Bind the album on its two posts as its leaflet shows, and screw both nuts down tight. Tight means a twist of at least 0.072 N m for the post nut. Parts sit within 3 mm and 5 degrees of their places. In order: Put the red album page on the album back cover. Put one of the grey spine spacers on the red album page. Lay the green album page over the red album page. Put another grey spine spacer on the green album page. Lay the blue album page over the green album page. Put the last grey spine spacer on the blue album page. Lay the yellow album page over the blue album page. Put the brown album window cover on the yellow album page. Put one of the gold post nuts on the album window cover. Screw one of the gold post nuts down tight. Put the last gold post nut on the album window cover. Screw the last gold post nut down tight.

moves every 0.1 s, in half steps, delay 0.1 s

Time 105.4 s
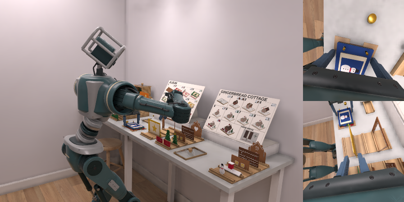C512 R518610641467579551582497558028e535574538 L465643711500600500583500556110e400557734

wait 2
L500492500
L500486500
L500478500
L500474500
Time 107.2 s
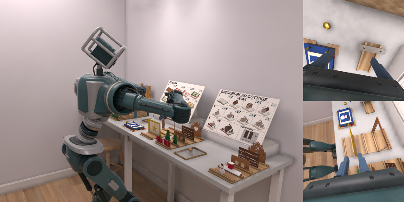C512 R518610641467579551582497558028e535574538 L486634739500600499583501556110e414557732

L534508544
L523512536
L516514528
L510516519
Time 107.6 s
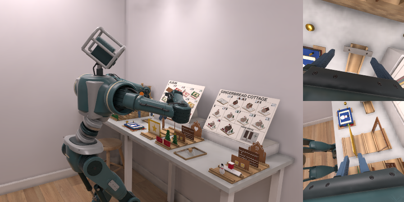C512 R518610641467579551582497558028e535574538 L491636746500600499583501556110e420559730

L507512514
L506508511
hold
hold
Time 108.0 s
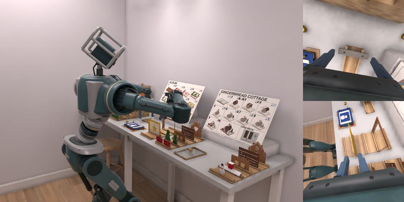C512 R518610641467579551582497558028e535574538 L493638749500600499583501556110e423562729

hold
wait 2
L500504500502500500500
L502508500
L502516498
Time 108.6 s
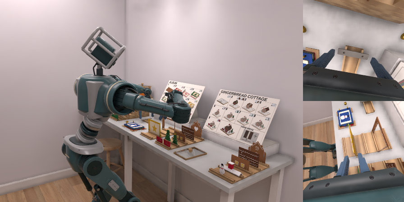C512 R518610641467579551582497558028e535574538 L493639749500600500583500556110e424562729

L502520500
L500518500
L500512500
hold
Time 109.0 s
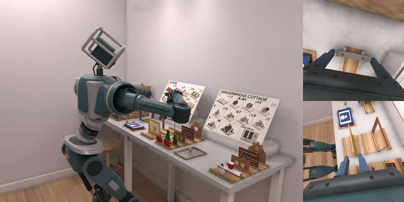C512 R518610641467579551582497558028e535574538 L493643749500600500583500556110e424564729

hold
L500500500500500500494
hold
hold
L500500500500500500494
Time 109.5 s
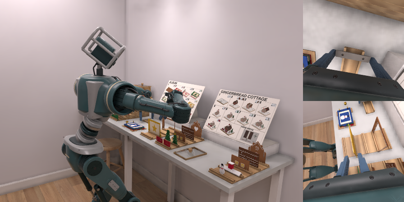C512 R518610641467579551582497558028e535574538 L493643749500600500583500556104e424564729

hold
L500500500500500500494
hold
hold
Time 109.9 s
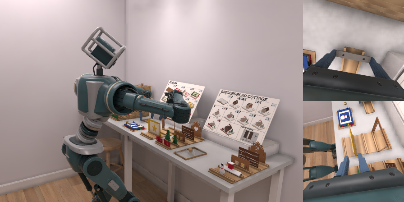C512 R518610641467579551582497558028e535574538 L493643749500600500583500556100e424564729

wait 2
L500494498
L501488496
L501480496
L500474492
L494470478
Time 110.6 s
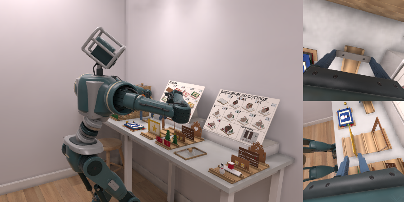C512 R518610641467579551582498558028e535574538 L493640748500600500583500556100e423562729

L489468465
L479476455
L468486450e461474510
L458494448
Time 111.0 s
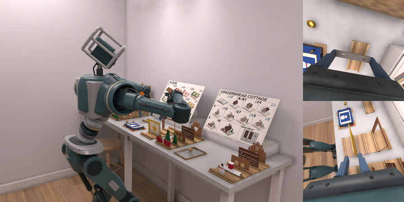C512 R518610641466579551582498558028e535574538 L490634740500600501583500556100e417557731

L452498449498500500500
L447500450
L447500450
L447500452
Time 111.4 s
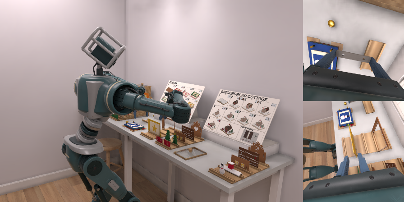C512 R518610641466579551582498558028e535574538 L479633729501600500583499556100e406554733

L447500454
L446500456
L447504460e459492501
L458508468e471496500
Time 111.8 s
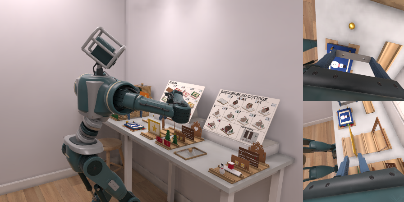C512 R518610641466579551582498558028e535574538 L467634719500600500583499556100e396553734

L469510475
L483514486
L495514495
L500510498
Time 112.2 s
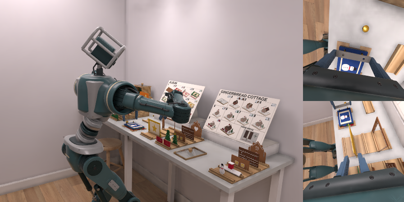C512 R518610641467579551582498558028e535574538 L461636715500600500583500556100e394554734

L500506500
hold
hold
hold
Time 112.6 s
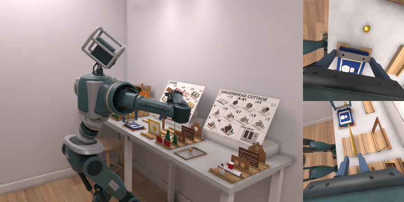C512 R518610641467579551582497558028e535574538 L461637715500600500583500556100e394555734

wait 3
L500502502
L499504504
L500504502
L500504500
L500506500
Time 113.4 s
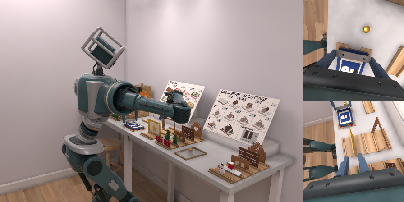C512 R518610641467579551582497558028e535574538 L461638715500600500583500556100e394555734

L500506502
L500506502
L500506502
L500508502
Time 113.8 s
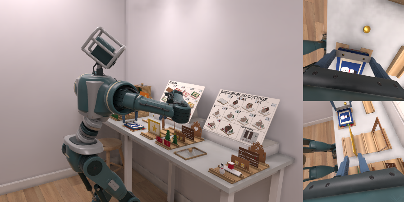C512 R518610641467579551582497558028e535574538 L461639715500600500583500556100e394555734

L500510502
L500508502
hold
hold
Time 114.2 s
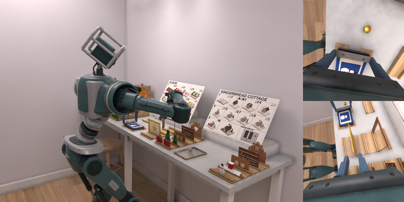C512 R518610641467579551582497558028e535574538 L461640715500600500582500557100e394556734

L500502502
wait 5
L500502502500498500500
hold
hold
L498502502
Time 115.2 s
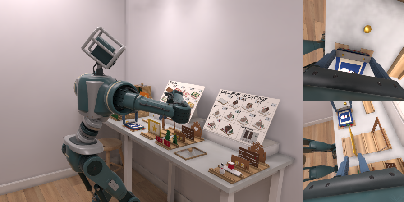C512 R518610641467579551582497558028e535574538 L461641715500600500582500557100e394556734

hold
hold
hold
L500502500
hold
hold
L498504500
hold
L498502500
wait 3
